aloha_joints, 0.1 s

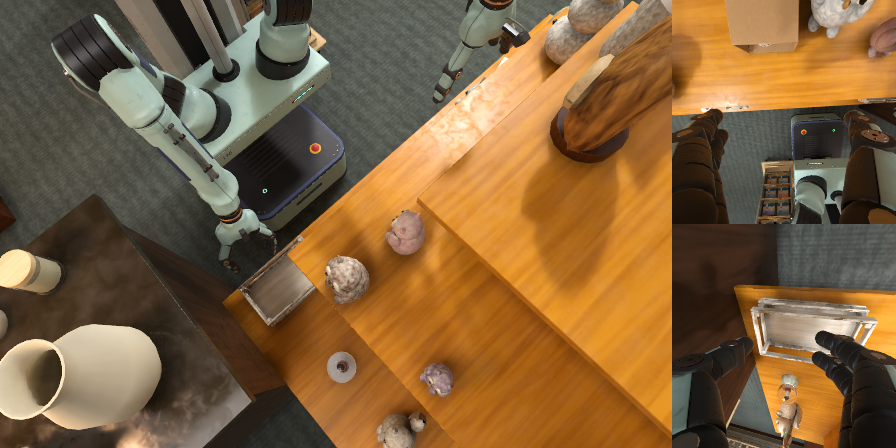R joints -30 25 -40 139 -104 16 0, 489 -323 178, 33 -20 -92, 8 98 -19, 80, tips 0 -52 177, 15 51 178, -15 51 178. L joints -19 33 -21 45 -57 131 41, 634 286 563, 0 0 -100, 0 -100 0, 152, tips 0 92 177, 15 -91 178, -15 -91 178. Torso joints 255. Camera 909 -270 1301, -28 16 -95, 67 74 -7
[-0.323, 0.575, -0.360, 0.787, -0.992, 2.284, 0.718, 1.00, 0.000, 0.092, 0.177, 0.015, -0.091, 0.178, -0.015, -0.091, 0.178, -0.528, 0.439, -0.697, 2.425, -1.823, 0.272, -0.006, 0.53, 0.000, -0.052, 0.177, 0.015, 0.051, 0.178, -0.015, 0.051, 0.178, 0.255]

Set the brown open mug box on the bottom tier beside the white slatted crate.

[-0.323, 0.575, -0.360, 0.787, -0.992, 2.283, 0.719, 1.00, 0.000, 0.092, 0.177, 0.015, -0.091, 0.178, -0.015, -0.091, 0.178, -0.585, 0.422, -0.744, 2.427, -1.655, 0.277, -0.180, 0.53, 0.000, -0.053, 0.177, 0.015, 0.050, 0.179, -0.015, 0.051, 0.178, 0.255]
